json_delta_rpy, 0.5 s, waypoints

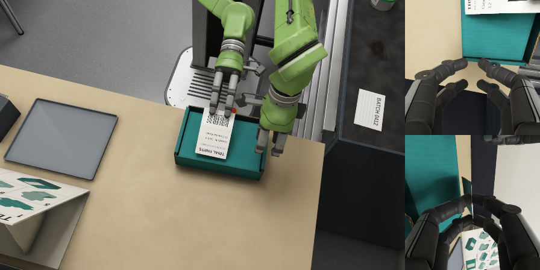R 601 130 137, 96 6 -27, 27 2 96, 0, tips 18 -6 146, 18 5 146, -18 6 146, -18 -5 146. L 661 254 154, 17 2 -99, -98 -6 -17, 14, tips 19 15 147, 18 -15 146, -18 -14 146, -18 15 147. Base. Camera 1036 190 841, -45 -11 -88, -26 96 2

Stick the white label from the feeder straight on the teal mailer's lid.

{"right": {"position": {"x": -5.3, "y": 0.3, "z": -17.0}, "rotation": {"roll": -0.1, "pitch": 1.1, "yaw": 1.2}, "thumb": {"thumb_x": 0.0, "thumb_y": 11.0, "thumb_z": -5.0}, "index": {"index_x": 0.0, "index_y": -13.0, "index_z": -6.0}, "middle": {"middle_x": 0.0, "middle_y": -13.3, "middle_z": -6.6}, "ring": {"ring_x": 0.0, "ring_y": 16.1, "ring_z": -9.2}}, "left": {"position": {"x": 21.2, "y": -74.5, "z": -10.9}, "thumb": {"thumb_x": 0.0, "thumb_y": 0.2, "thumb_z": 0.1}, "index": {"index_x": 0.0, "index_y": -0.5, "index_z": 0.1}, "middle": {"middle_x": 0.0, "middle_y": -1.0, "middle_z": 0.1}, "ring": {"ring_x": 0.0, "ring_y": 0.4, "ring_z": 0.0}}, "base": {"forward": 0.4, "left": 0.0, "turn_left": 0.0}}
